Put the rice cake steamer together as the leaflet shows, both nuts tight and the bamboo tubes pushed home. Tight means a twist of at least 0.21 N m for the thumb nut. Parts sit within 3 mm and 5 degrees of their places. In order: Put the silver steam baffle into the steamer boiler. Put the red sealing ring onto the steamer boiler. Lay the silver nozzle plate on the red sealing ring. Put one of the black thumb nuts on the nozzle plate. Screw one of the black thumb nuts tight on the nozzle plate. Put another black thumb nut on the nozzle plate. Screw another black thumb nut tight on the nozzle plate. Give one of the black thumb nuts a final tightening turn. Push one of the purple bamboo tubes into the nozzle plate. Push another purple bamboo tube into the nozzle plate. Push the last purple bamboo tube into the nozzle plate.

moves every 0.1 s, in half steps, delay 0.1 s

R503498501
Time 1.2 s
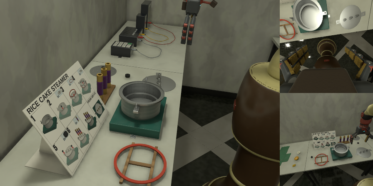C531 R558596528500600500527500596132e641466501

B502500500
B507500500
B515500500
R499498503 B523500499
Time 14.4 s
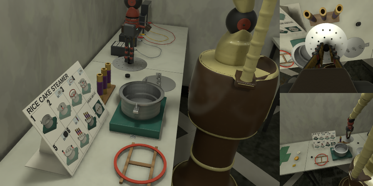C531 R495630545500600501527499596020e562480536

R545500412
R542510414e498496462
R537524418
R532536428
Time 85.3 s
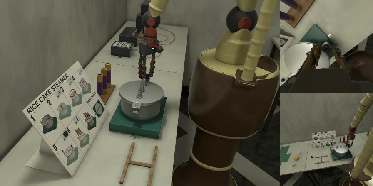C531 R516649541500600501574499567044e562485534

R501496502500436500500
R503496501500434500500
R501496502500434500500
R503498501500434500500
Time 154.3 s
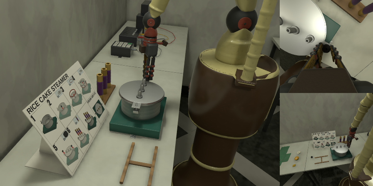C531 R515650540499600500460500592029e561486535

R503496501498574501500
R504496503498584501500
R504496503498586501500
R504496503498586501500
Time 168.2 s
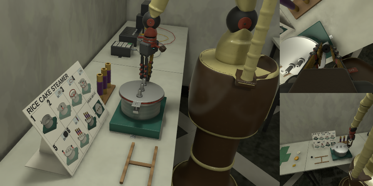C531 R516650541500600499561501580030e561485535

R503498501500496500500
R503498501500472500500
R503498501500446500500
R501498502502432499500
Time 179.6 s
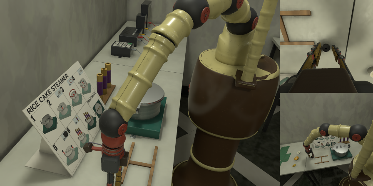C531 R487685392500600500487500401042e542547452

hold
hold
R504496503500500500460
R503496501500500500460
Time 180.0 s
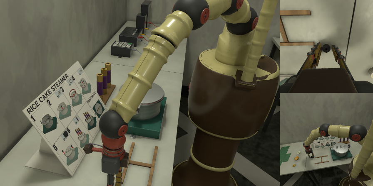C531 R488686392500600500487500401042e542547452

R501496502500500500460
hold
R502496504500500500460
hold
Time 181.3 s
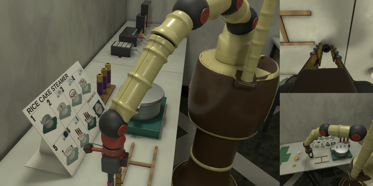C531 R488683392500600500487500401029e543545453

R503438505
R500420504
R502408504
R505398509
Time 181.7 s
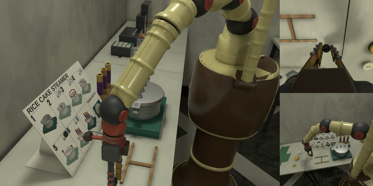C531 R488671393500600499487499401029e544538454

R508398519
R512400534
R516404550
R516406562
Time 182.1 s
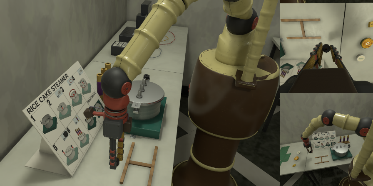C531 R489649399499600499486499401029e549518462

R515410569
R516424576
R516440580
R518458588502498499500
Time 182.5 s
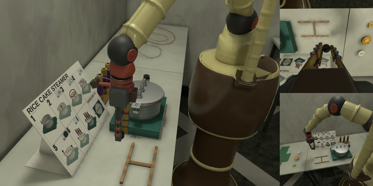C531 R492635411499600499486499401029e553505470

R520472596
R523484606502496499500
R525488609503496501500
R527492613503496501500
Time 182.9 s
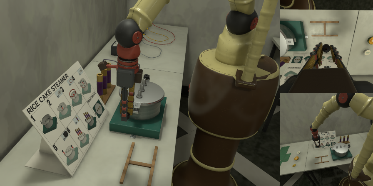C531 R496631431500600499488499401029e558494482

R528492610502496499500
R525492609
R523492606502498499500
R521492598503496501500
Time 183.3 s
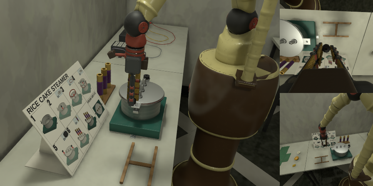C531 R501630453500600499491499400029e562487494

R518496588
R519500576
R518506563502498499500
R516514546
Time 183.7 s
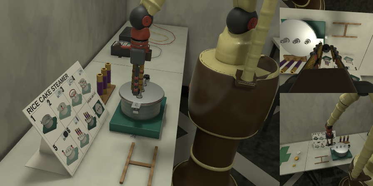C531 R504630470499600499492499400029e566482503

R513518532
R509518520
R505516513
R504508507
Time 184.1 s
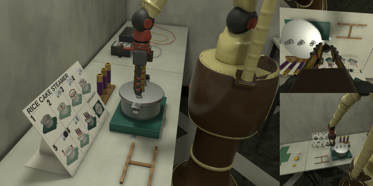C531 R506634476500600500493500400029e566483505

hold
hold
hold
hold
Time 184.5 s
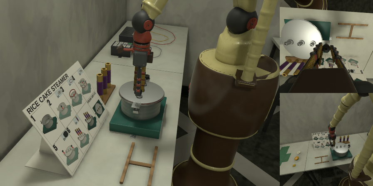C531 R506635476500600500493500400029e565483505

R501504502
R501510502
R501518502
R501522502
R502528504
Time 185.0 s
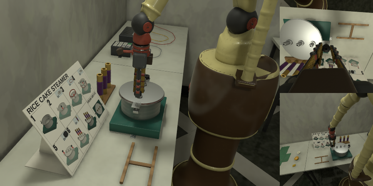C531 R506638477500600500493500400029e562485504

R502530504
R502526504
R503520501
R504512503
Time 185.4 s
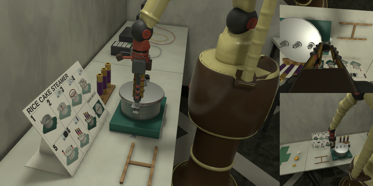C531 R506644477500600500493500400029e560488503

R504506503
hold
R503498501
hold
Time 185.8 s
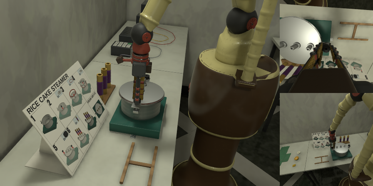C531 R506646477500600500493500400029e558489503

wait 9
R504498500
R504500500
R505502502
R504504503
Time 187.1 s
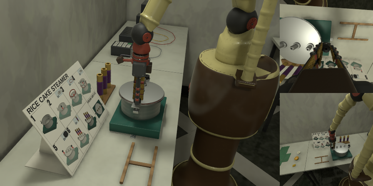C531 R506646477499600500493500400029e559489502

R503496501
R504496503
hold
hold
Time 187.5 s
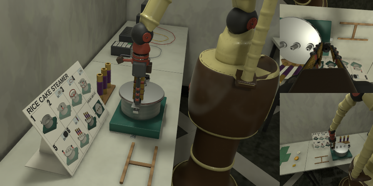C531 R506646477500600500493500400029e559489502

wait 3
R503500501
R503502501
R503504501
hold
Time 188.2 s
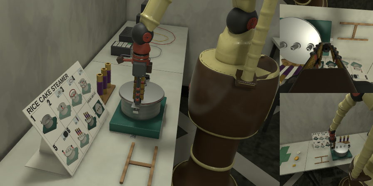C531 R506646477500600500493500400029e559489503

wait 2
R504504503
hold
R504502500
R504502498
R502502499
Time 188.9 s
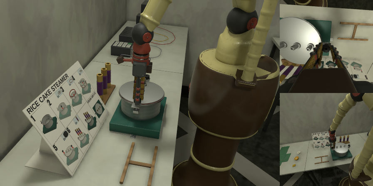C531 R506646477499600500493500400029e559489503

R501502502
hold
hold
R500502504
R501502506
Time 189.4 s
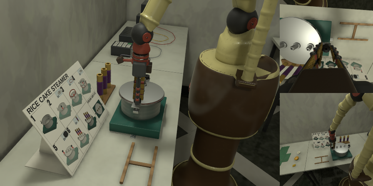C531 R506646477500600500493500400029e558490503

R504502507
hold
R509502504500500500500
R512504505
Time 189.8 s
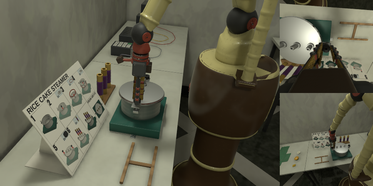C531 R506646477499600500493500400029e559489503

R511504503
R512504500
R511502499
R510504497
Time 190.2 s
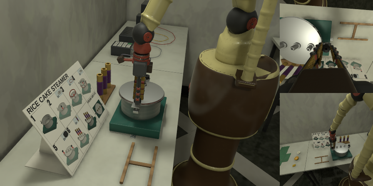C531 R506646477499600500493499400029e559489503

R505504497
R503504496
R499504498
R496504497
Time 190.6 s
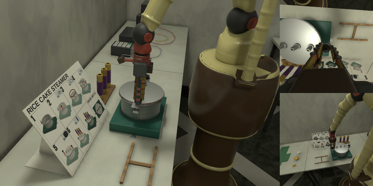C531 R507646477499600500493500400029e559489502

R496502497
R496502502
R496502505
hold
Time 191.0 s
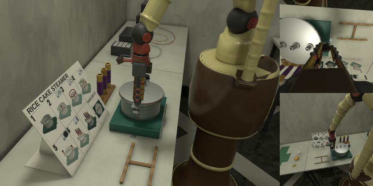C531 R506646476500600500493500400029e558490502

R502502508
hold
R505502509
R504498503
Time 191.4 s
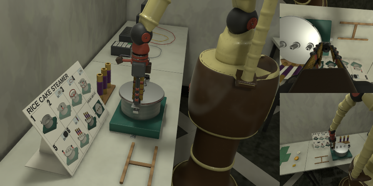C531 R506647477500600500493500400029e558490503

R503500501
R503502501
R503502501
R503502501498500501500
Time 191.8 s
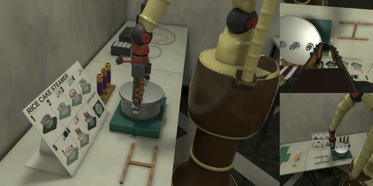C531 R506647477500600500493500400029e557490502

R504504503
hold
R503506501
R503506501500500500500
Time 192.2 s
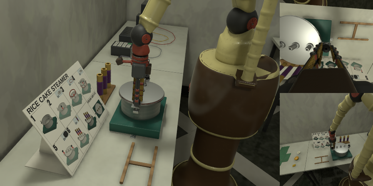C531 R506647477499600500493500400029e557490502

R503504501502500499500
hold
R504502503502500499500
hold
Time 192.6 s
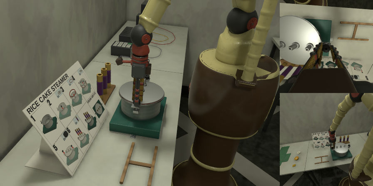C531 R506647477500600500493500400029e557491502

R503496501500500500500
hold
hold
hold
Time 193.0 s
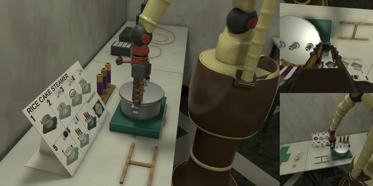C531 R506647477500600500493500400029e557490502

hold
R503498501500510500500
R503500501500530500500
R501502502500554500500
R501502502500576500500
R501502502500588500500
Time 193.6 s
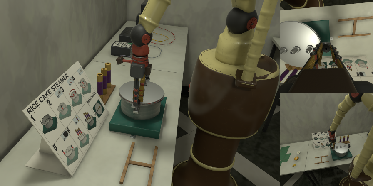C531 R505647477500600500474500403029e557491502

R501502502500592500500
R502502504500592500500
R502502504500594500500
R502500504500594500500
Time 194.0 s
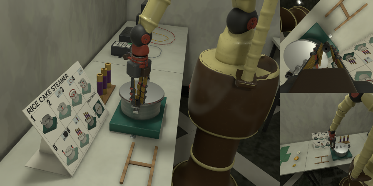C531 R504647476500600500423500437029e557491502

R502500504500592500500
R504500503500592500500
R505502504500594500500
R505502504500594500500
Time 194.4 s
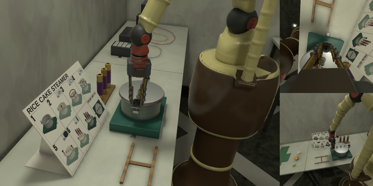C531 R503647476500600500400500496029e557491502

R505500504500592500500
R505502504500592500500
R506502503500594500500
R506502503500594500500
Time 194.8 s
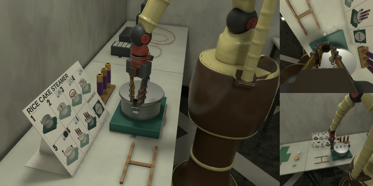C531 R503647477500600500418500557029e557491502

R506502503500592500500
R506502503500592500500
R506502503500594500500
R508502502500594500500
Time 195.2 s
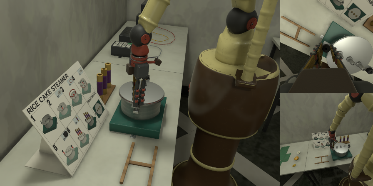C531 R503647478500600500469500595029e557491502

R508500502500592500500
R507502501500592500500
R507502501500594500500
R507502501498594501500
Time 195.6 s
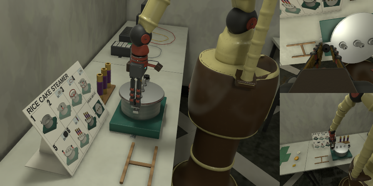C531 R503648479500600500533500594029e557491502

R507502501500592500500
R507502501500592500500
R507502501498592501500
R506502499498594501500
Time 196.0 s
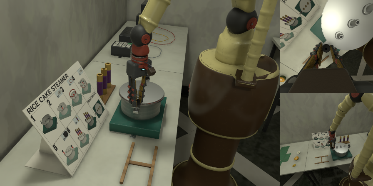C531 R504648480500600500583500555029e557491502

R506502499500594500500
R506502499498592501500
R506500499498592501500
R504502500498592501500
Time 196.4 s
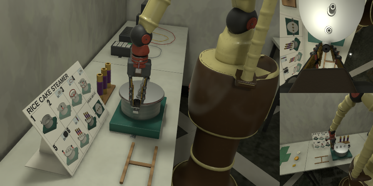C531 R505648479500600500600500494029e557491502

R504502498500590500500
R504500498500576500500
R504500498498556501500
R504500500498532501500
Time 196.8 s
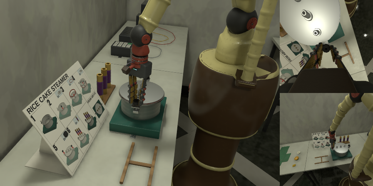C531 R506648478500600500576500435029e557491502

hold
hold
R503496501500500500500
hold
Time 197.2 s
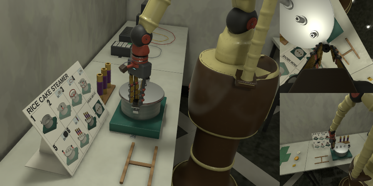C531 R506648478500600500569500428029e557491502

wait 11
R503496501500500500514
R503496501500500500513
hold
hold
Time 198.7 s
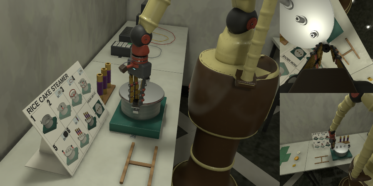C531 R506648478500600500569500428033e557491502

hold
hold
R502498504
R502502504
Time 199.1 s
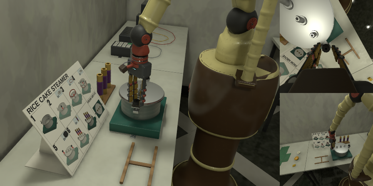C531 R506648478500600500569500428042e557491502

R502502504498484501500
R504500503498444501500
R505498502500408500500
R504498500500392500500
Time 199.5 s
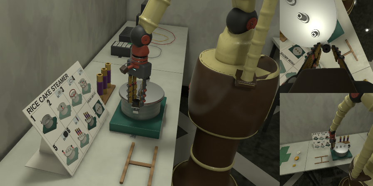C531 R506648479500600500585500447042e557491502

R502496499500390500500
R501496502500390500500
R504496503500390500500
R504496503500390500500
